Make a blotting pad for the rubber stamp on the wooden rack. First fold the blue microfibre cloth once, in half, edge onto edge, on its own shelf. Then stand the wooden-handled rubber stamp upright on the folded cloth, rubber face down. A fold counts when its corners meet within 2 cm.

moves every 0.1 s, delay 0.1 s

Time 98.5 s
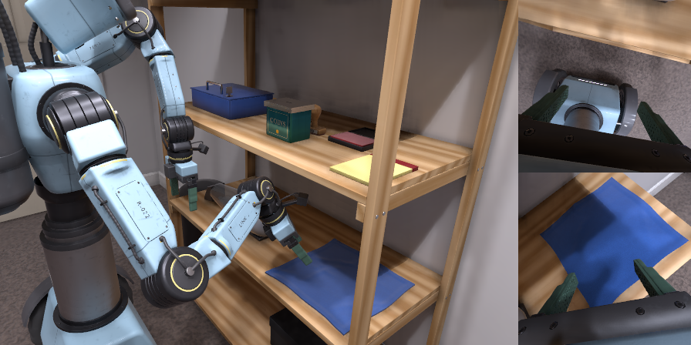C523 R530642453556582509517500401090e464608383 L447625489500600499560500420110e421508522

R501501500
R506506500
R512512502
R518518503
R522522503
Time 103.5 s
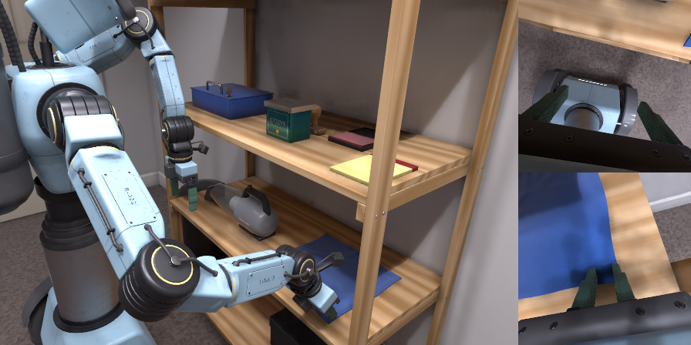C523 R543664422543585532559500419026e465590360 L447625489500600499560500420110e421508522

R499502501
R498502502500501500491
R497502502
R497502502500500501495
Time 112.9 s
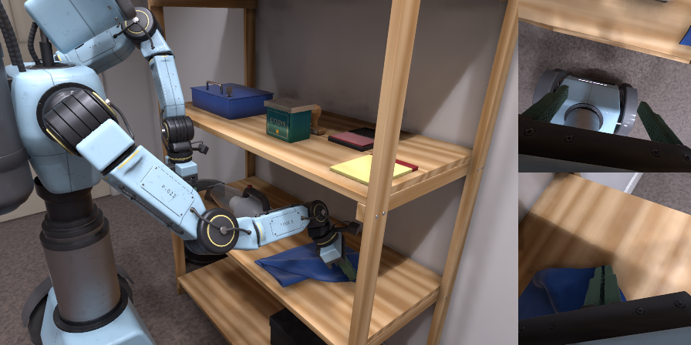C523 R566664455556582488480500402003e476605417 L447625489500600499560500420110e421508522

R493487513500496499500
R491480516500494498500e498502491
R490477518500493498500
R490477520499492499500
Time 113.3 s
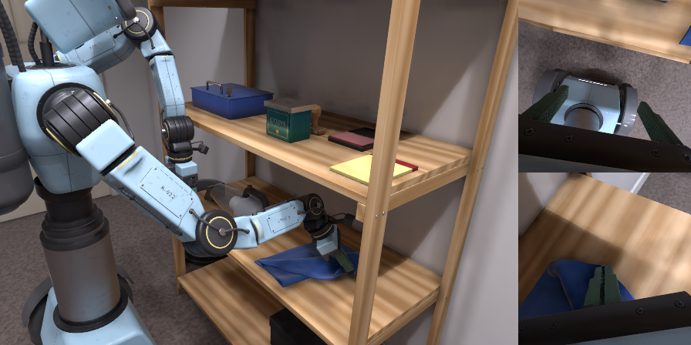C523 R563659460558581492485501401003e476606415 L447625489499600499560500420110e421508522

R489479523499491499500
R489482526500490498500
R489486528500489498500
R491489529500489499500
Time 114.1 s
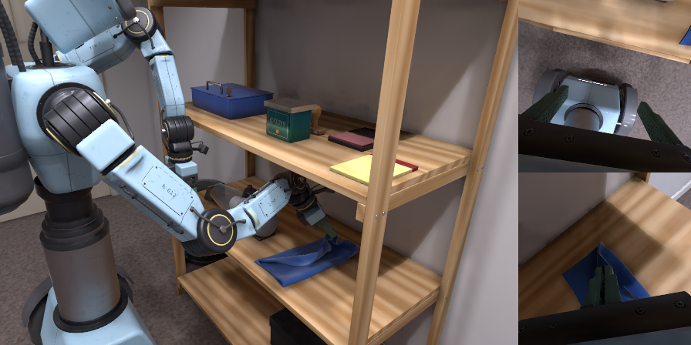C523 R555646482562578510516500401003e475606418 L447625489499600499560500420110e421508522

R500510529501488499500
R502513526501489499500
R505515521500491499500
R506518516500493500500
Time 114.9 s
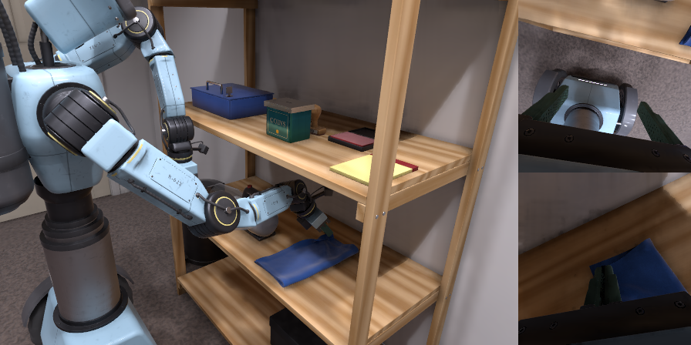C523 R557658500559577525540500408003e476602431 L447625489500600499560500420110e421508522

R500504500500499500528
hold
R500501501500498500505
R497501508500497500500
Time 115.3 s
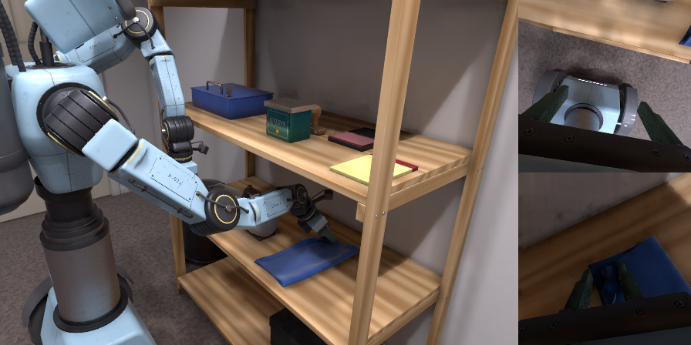C523 R557660500559577526541500409040e476602432 L447625489500600499560500420110e421508522

R495501514500496500494
R493501519500495500500
R493498518500495500500
R493489511500496500500
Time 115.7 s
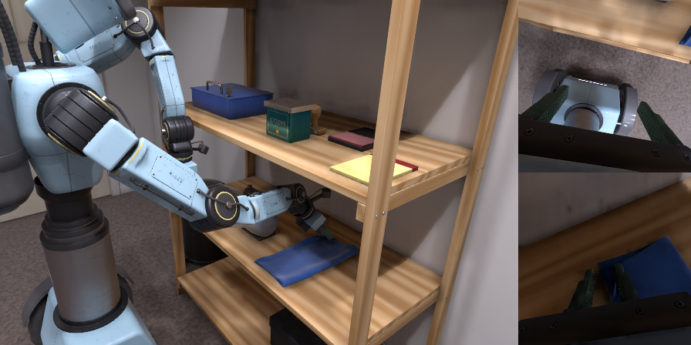C523 R555661506557577529546500411032e476601435 L447625489499600499560500420110e421508522

R494481499500498500505
R495478482500500501500
R496478469499501502512e505508461
R494481459499501503500e504506454
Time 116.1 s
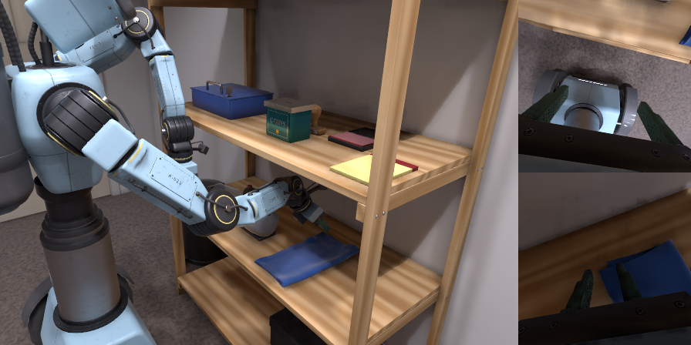C523 R552654505556577531549500413037e476603430 L447625489499600499560500420110e421508522

R489484456498500503512
R479486457498498503500
R468488459498496504512
R459490464498495504500
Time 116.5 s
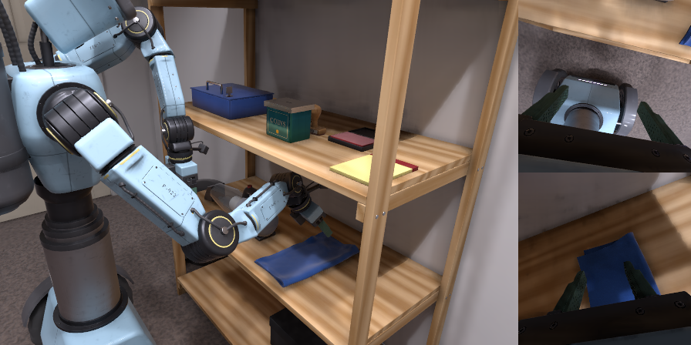C523 R547646487553580530549500413060e476606409 L447625489499600499560500420110e421508522

R454491467497493504512
R451493470497492504500
R450493470498492504511
R452493471498493503500
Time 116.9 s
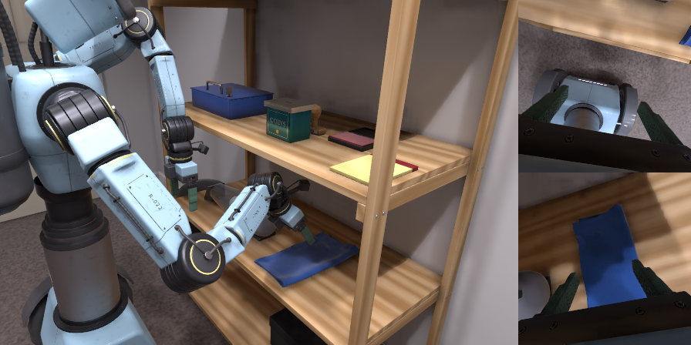C523 R528642473545583531558500418084e470606389 L447625489499600499560500420110e421508522

R456493474498493503504e490487462
R465496480498495503500e494487471
R477497487498497502500
R489499493499498501500
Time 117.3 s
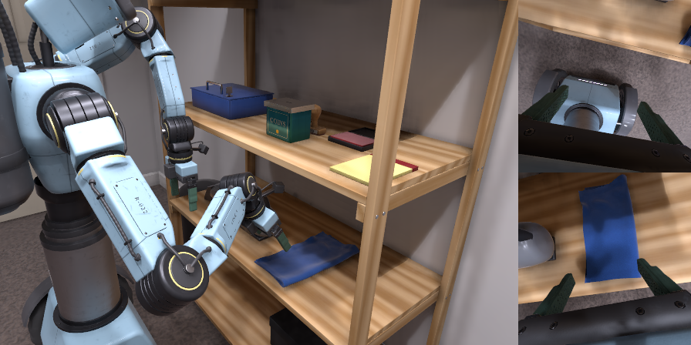C523 R510639461539586533565500424099e466601373 L447625489499600499560500420110e421508522

hold
hold
hold
hold
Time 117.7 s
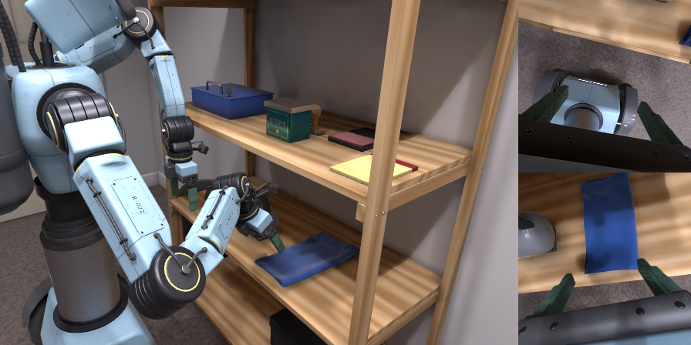C523 R507639460538586533566500425099e465600370 L447625489499600499560500420110e421508522

R507502508501501500495
R515504516501502499484
R524506525501503498500
R531508532502504497487
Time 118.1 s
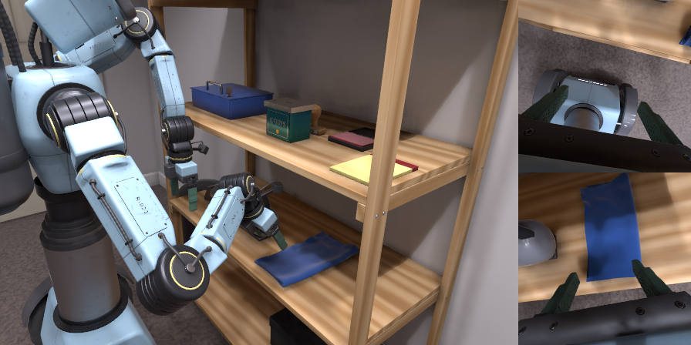C523 R511640464539586533565500424084e466602374 L447625489499600499560500420110e421508522

R535509536503505497500
R536509537503505497488
R536509538502505496500
R536510538502506496489
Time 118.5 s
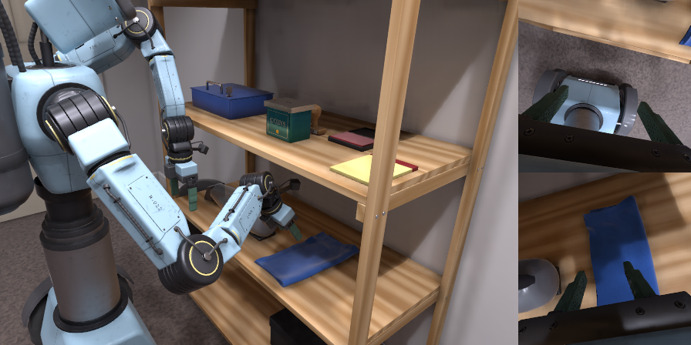C523 R526644480545583533559500420059e470608392 L447625489500600499560500420110e421508522

R537510538503505496500
R537509538503505496488
R536510537503505496500
R532511534502505497496
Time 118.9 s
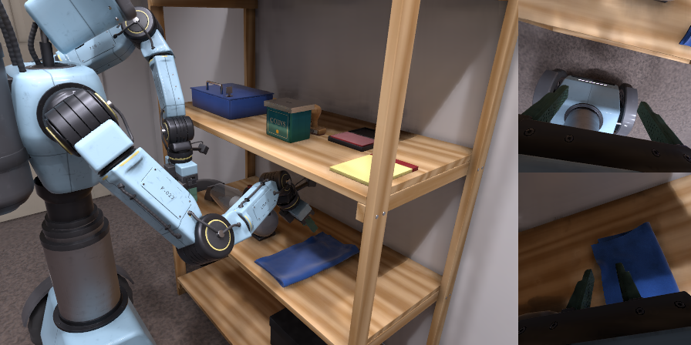C523 R542649497552579532553500415036e474607413 L447625489500600499560500420110e421508522

R525516526502504497500
R516519516
R507521507
R502519501
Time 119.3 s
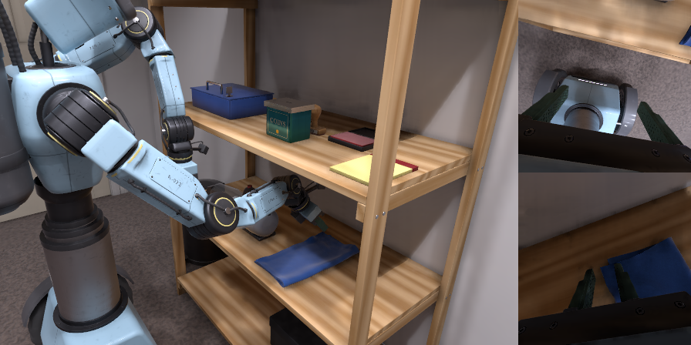C523 R551656507556577532549500413031e475603430 L447625489500600499560500420110e421508522

R500516500
R500513499
R500507500
R500503499500501500489
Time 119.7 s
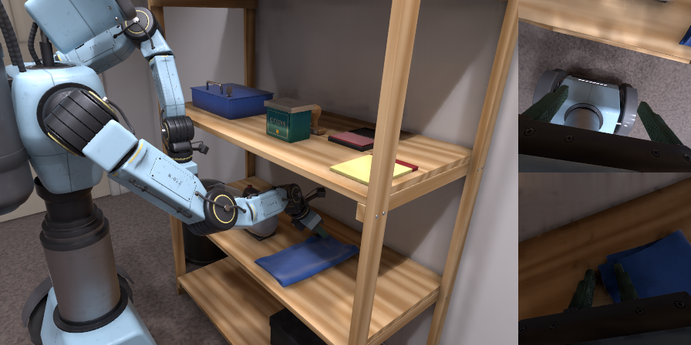C523 R551662507556577532549500413031e474603433 L447625489499600499560500420110e421508522

R501500498
R501500497500500500487
R502500496
R502501497500500500495
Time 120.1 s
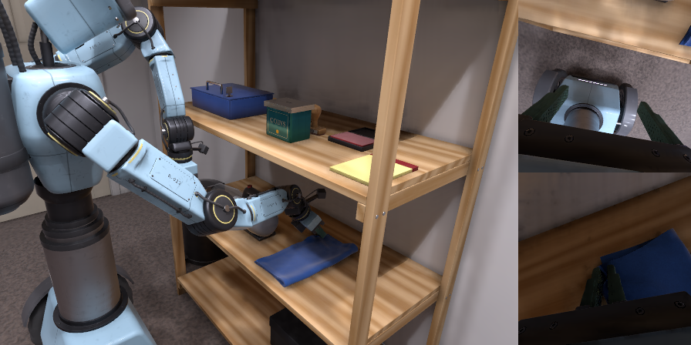C523 R552662506556577531549500413010e474603433 L447625489499600499560500420110e421508522

R503500497500500500495
R503500496
R502500496
R502499496
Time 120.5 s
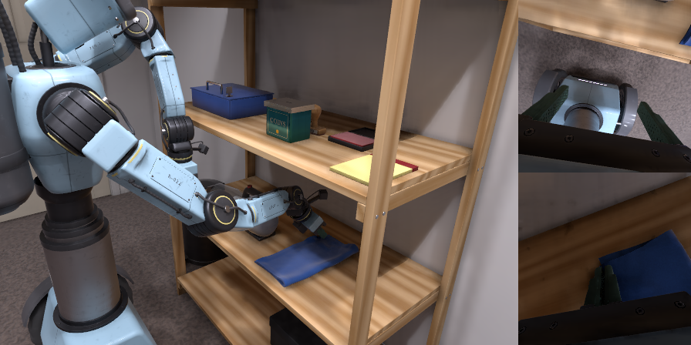C523 R553662505556577531549500413003e475603432 L447625489499600499560500420110e421508522

R504493496
R506487496
R507483496
R508482497
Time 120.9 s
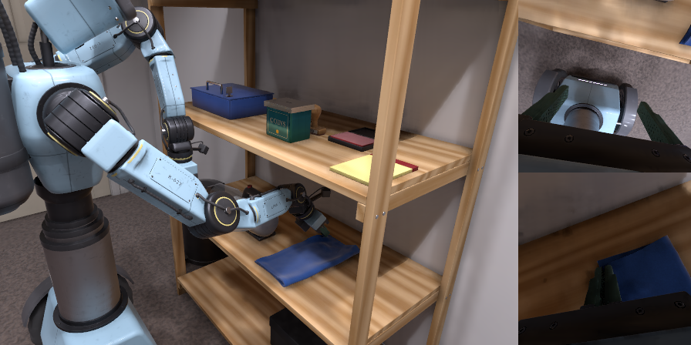C523 R555658503556577531549500413003e476603430 L447625489499600499560500420110e421508522

R509489500
R508498503
R505508505
R503512505
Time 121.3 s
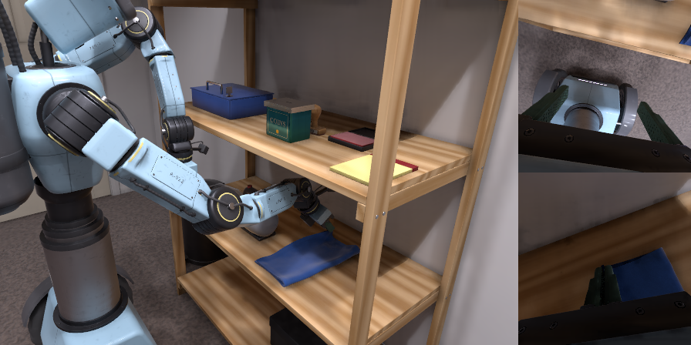C523 R558655503556577531549500413003e478600431 L447625489500600499560500420110e421508522

R501514503
R500513501500500500516
hold
R500502500
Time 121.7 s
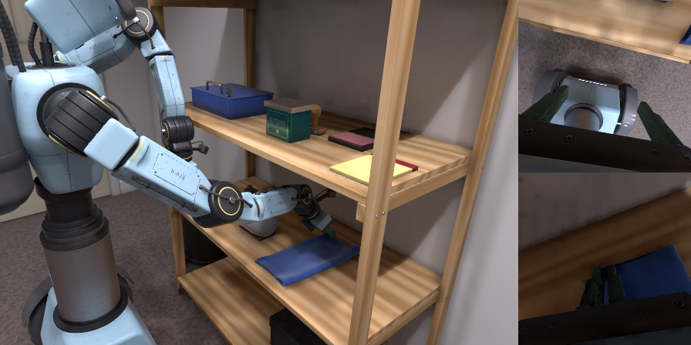C523 R559661504556577531549500413018e478599435 L447625489499600499560500420110e421508522

hold
R500500500500500500514
R500495500
R500487498500500500511
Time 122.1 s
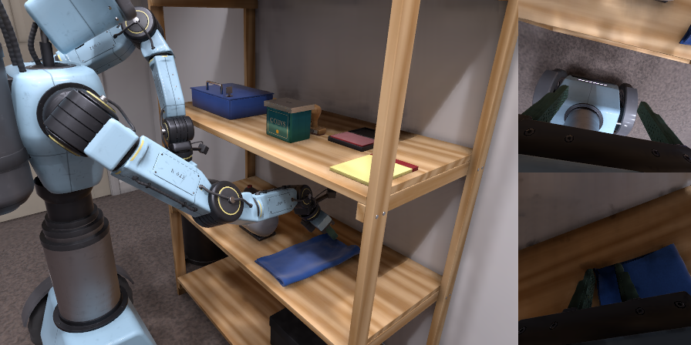C523 R559661505556577531549500413033e478599436 L447625489499600499560500420110e421508522

R496477492
R488472485499499501511e502509465
R474477476498497502500
R462485468498495503511
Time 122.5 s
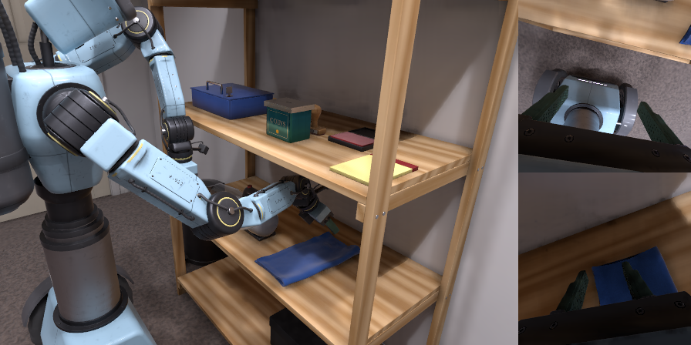C523 R555651500555577531550500413054e478601427 L447625489499600499560500420110e421508522

R456489464498495504500
R456490464498495504510
R456491465497495504500
R455491464497496504511
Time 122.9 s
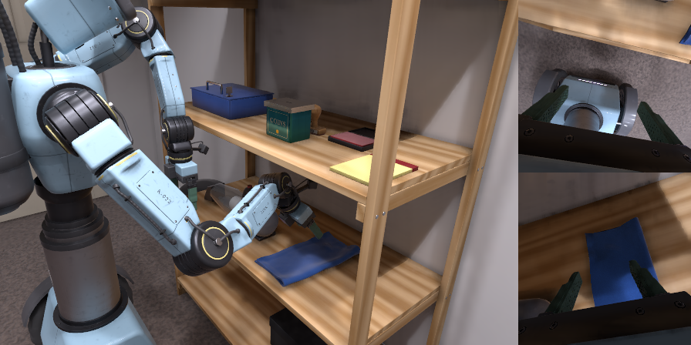C523 R537646485549581533556500417076e474607404 L447625489499600499560500420110e421508522

R455491464498496504500
R456491464498495504509
R458492466497495504500e491487457
R462493469497496504504
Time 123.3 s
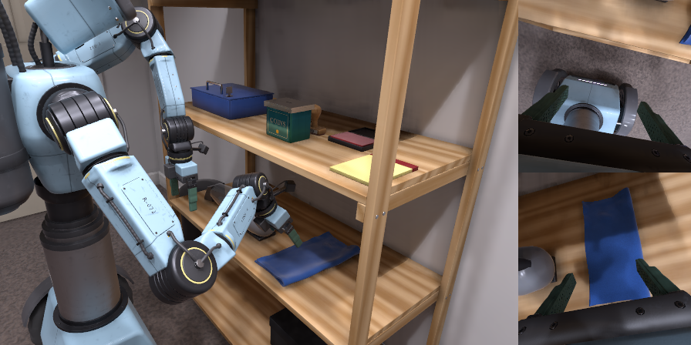C523 R518641469543584533561500421096e468606384 L447625489499600499560500420110e421508522

R470494476498497503500
R480496484499498502500
R490499492
hold
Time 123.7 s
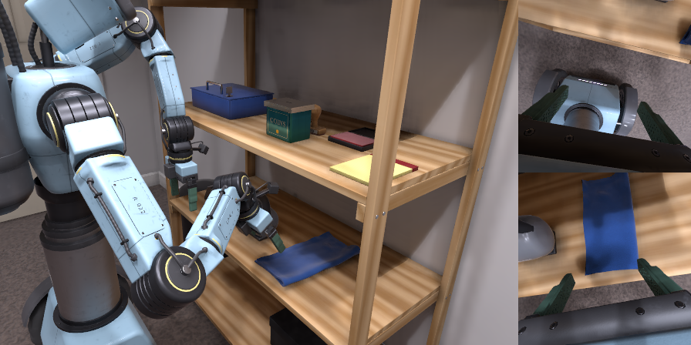C523 R507639460538586533565500424100e465601371 L447625489499600499560500420110e421508522

hold
hold
R507502506500500499492
R515505514501501499474
R525508523502503498500
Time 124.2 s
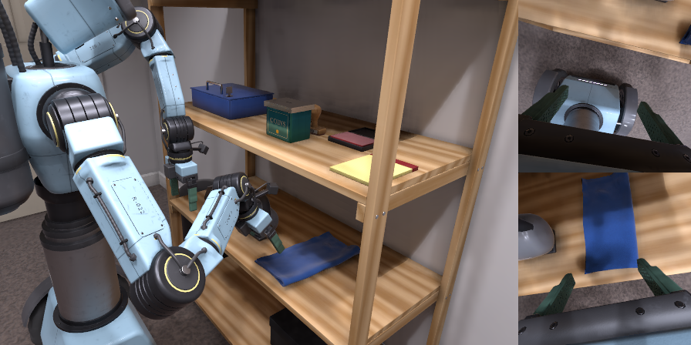C523 R508639460539586532565500424093e465601371 L447625489500600499560500420110e421508522

R532510530502504497475
R537512534502504496500
R539512536503504496475
R539512536503504496500
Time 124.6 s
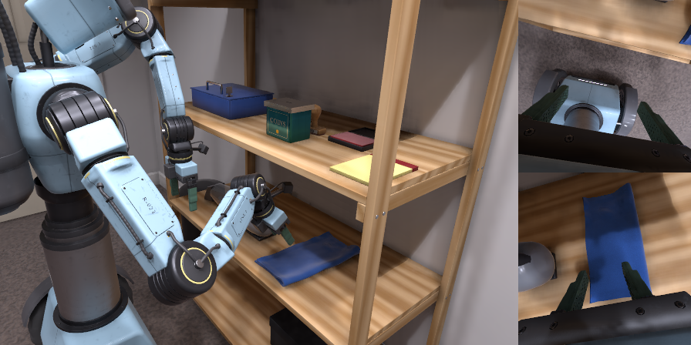C523 R520644473544584533561500420054e468607386 L447625489500600499560500420110e421508522

R538512536503504496475
R538512536503504496500
R538513535503504496479
R535515533502504496500
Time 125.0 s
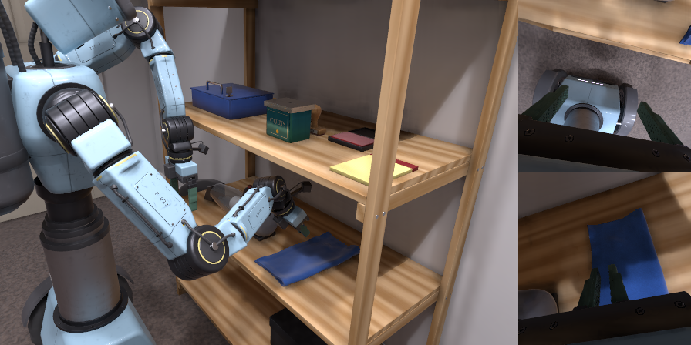C523 R535648487549581533556500417015e472608405 L447625489500600499560500420110e421508522

R529517528502503497500
R520520520502502498500
R513522512
R510518510
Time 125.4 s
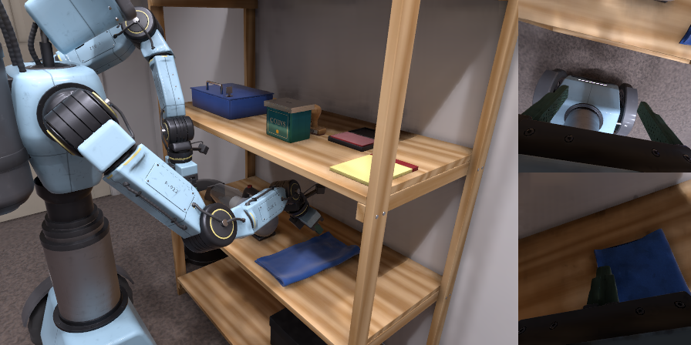C523 R549657501554577533552500415000e475605423 L447625489500600499560500420110e421508522

R511510510
R511505509
R511502508
R510501509
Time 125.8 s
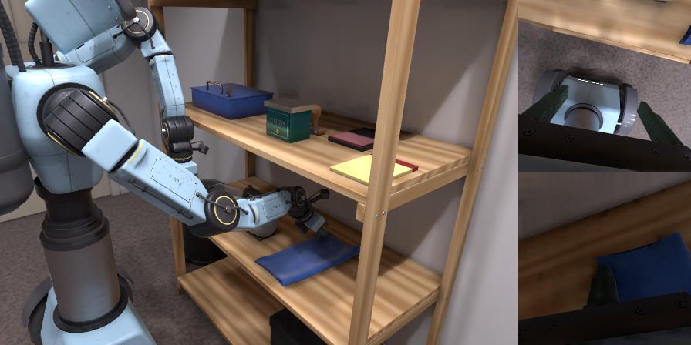C523 R554662505555577533552500414000e476602432 L447625489500600499560500420110e421508522

R510500509
R508502508
R506504505
R503503502
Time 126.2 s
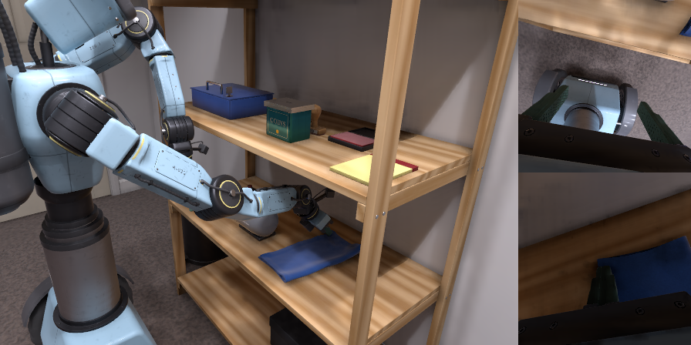C523 R558662509555577534552500414000e478596441 L447625489500600499560500420110e421508522

R501500501
R500492500
R499482498500500500510
R493475491500499500509
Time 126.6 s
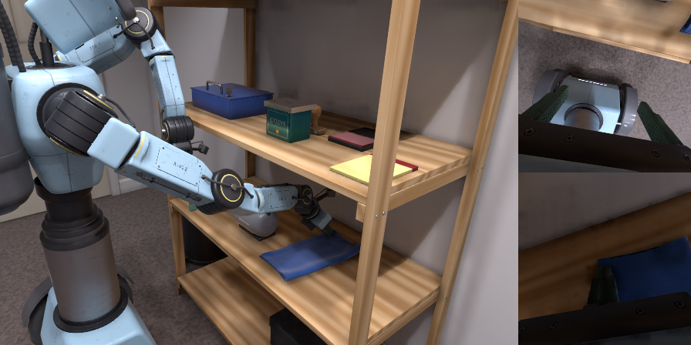C523 R559661510555577533552500414000e478595442 L447625489499600499560500420110e421508522

R486473484499499501526
R475478475498498502500e497518452
R465484468498497503527
R459489463498496504500
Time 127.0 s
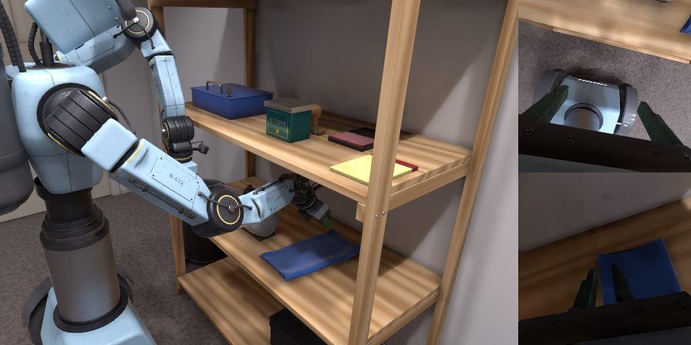C523 R553651503553578533553499415026e478602426 L447625489499600499560500420110e421508522

R458490462498496504520
R457490460498496503500
R456490460497496503521
R457490460497497504500
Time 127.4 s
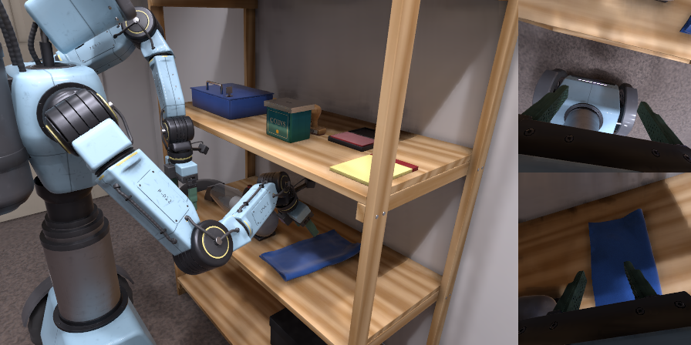C523 R535646487548581534558500419060e473608403 L447625489499600499560500420110e421508522

R457491460498497504519e489492451
R458491461498496504500
R461491465497496504508
R469493472498497503500
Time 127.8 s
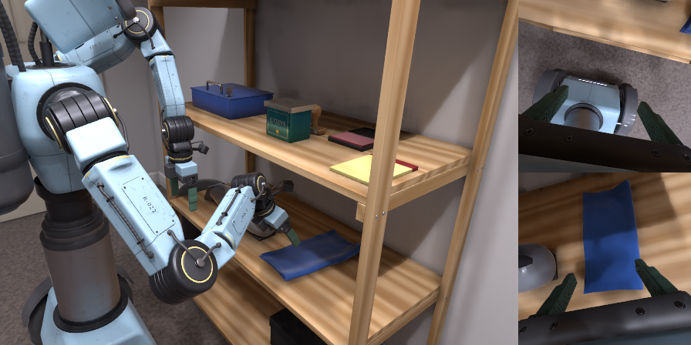C523 R517641469542584533562500422093e468605381 L447625489499600499560500420110e421508522

R478495479499498502500
R487498488
R495499496499500501500
hold
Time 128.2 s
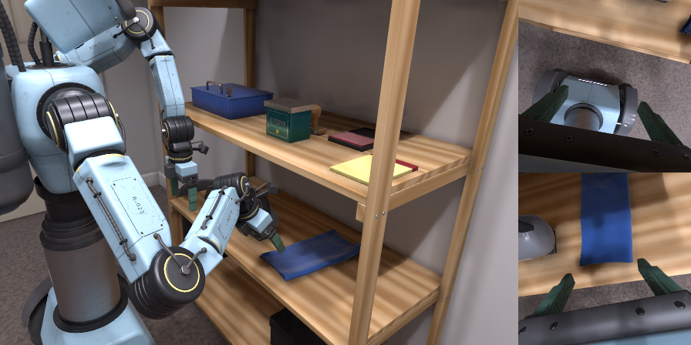C523 R507639460539586533565500424100e465601370 L447625489499600499560500420110e421508522

hold
R504496492500504500497
R508491482500508500491
R512485470500514500500
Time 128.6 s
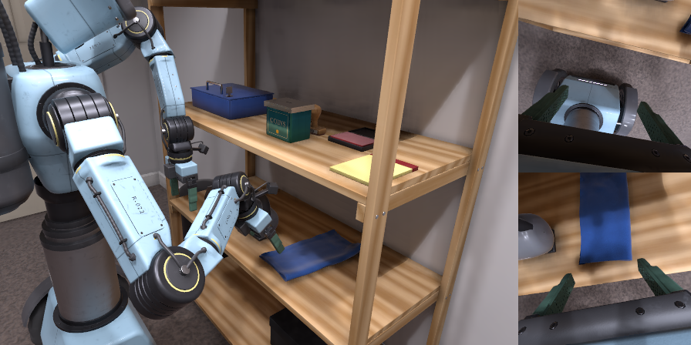C523 R507638458539587531563500422097e465600370 L447625489499600499560500420110e421508522

R515480460500518499493
R518477453501521499500
R519476450500523499493
R519474449500524499500
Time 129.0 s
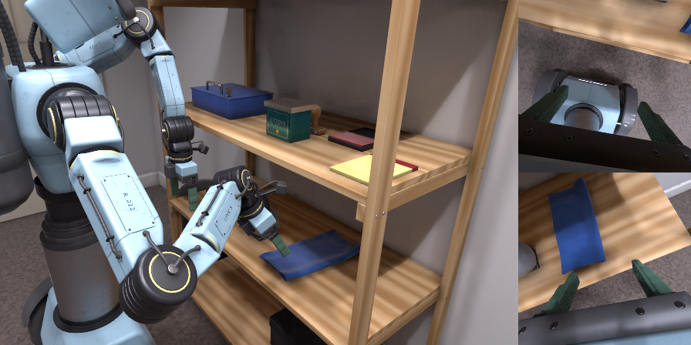C523 R513630442546586521542500409084e463593361 L447625489500600499560500420110e421508522

R518474448500523499494
R517475446500523500500
R513477447500523500500
R507479449500522500500
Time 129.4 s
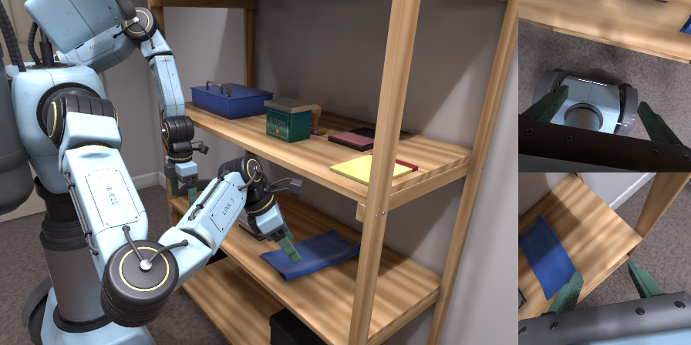C523 R522619420551586505508500400071e460586352 L447625489499600499560500420110e421508522

R501483453499519500500
R497489463499514500500
R496494475499509500500
R498498487
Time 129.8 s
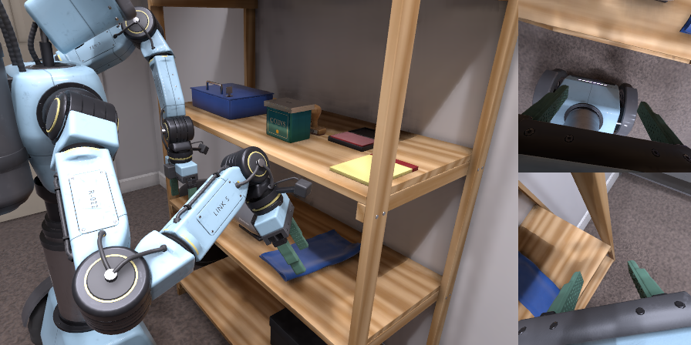C523 R523612401551586491481500402071e453587349 L447625489499600499560500420110e421508522

R500500496
R500500499500501500500
hold
hold
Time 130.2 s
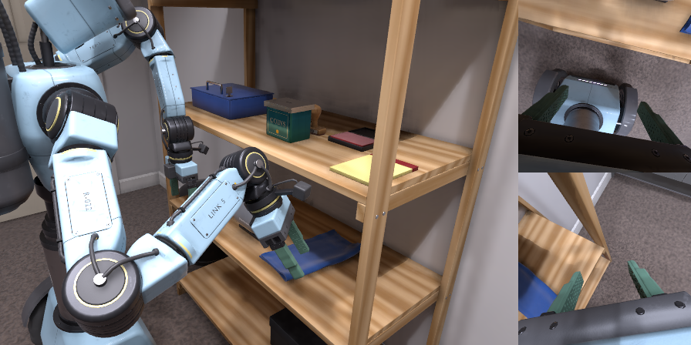C523 R523611397550586488477500403071e451587348 L447625489499600499560500420110e421508522

hold
R500497501 L500497500
R500491501e501490499 L500491500e500491500
R500485500e500482499 L500485500e500484499
R500480499e500479500 L501480500e500479500
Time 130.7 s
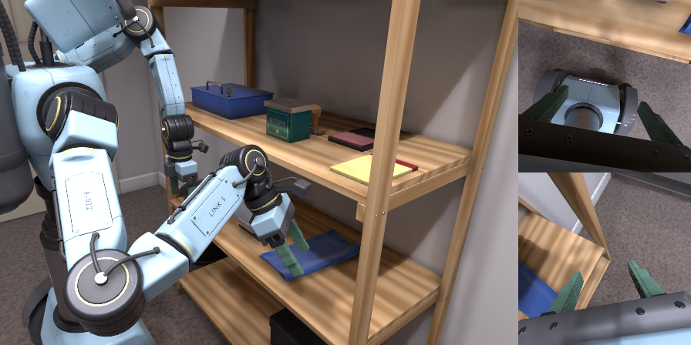C523 R522609397550586488477500403071e451586348 L447623489499600499560500420110e420506522

R500476500e501479500 L500476500e498477502
R500475500e501479500 L500475500e498477502
R500478500e501479500 L500478500e499479501
R500480500e500480500 L500480500e500480501
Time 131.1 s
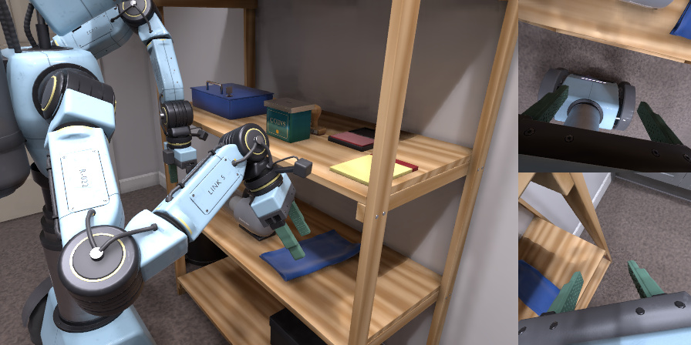C523 R522599397550586488477500403071e452576348 L447613489500600499560500420110e420497523

R500480500e500480500 L500480500e500479500
R500479500e500480500 L500479500e500479500
R500481500e499480500 L500480500e500480500
R500481500e499480500 L500481500e500480500
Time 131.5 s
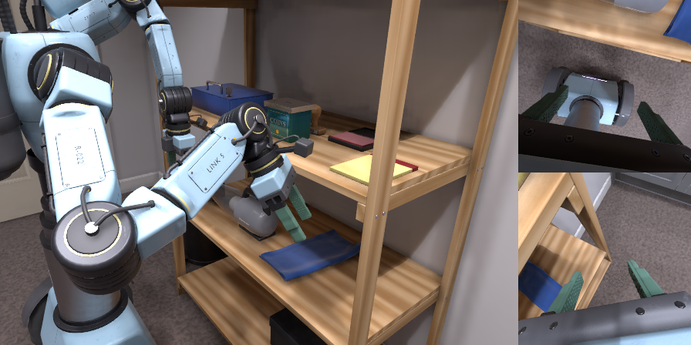C523 R522590397550586488477500403071e452568348 L447604489500600499560500420110e420488523

R500481500e500480500 L500481500e500480500
R500480500e500480500 L500481500e500480500
R500480500e500480500 L500480500e500480500
R500480500e500480500 L500480500e500480500
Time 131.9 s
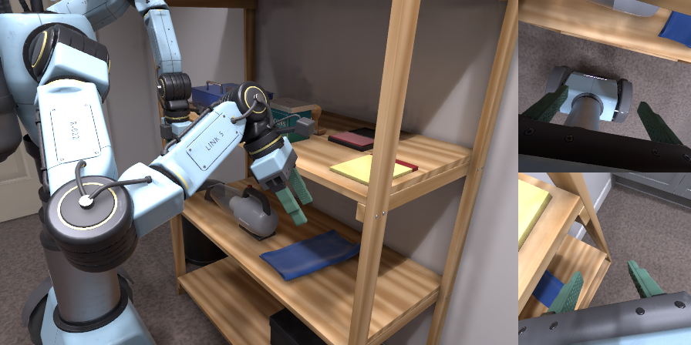C523 R522582397550586488477500403071e452559348 L447596489500600499560500420110e420479523

R500480500e500480500 L500480500e500480500
R500480500e500480500 L500480500e500480500
R500483500e499481500 L500483500e501482499
R500488500e497483500 L500488500e503486498
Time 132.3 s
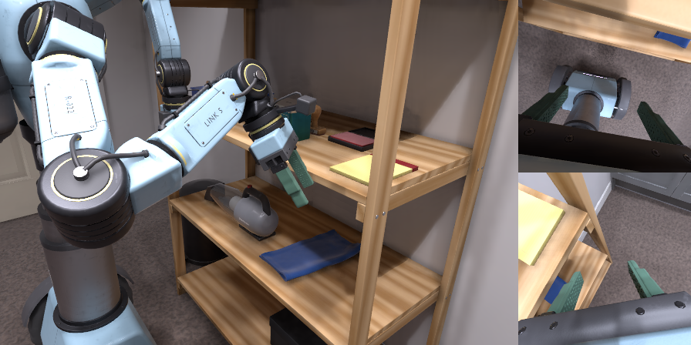C523 R522573397550586488477500403071e452550348 L447587489500600499560500420110e420470523

Le502492498
R500499500 L500499500
hold
hold
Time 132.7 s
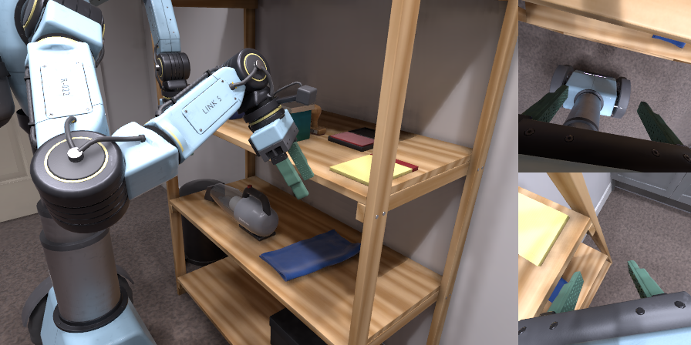C523 R522570397550586488477500403071e451546348 L447584489499600499560500420110e421467522

hold
R505496508500497498500
R511491517501494495500
R518486528501490491500
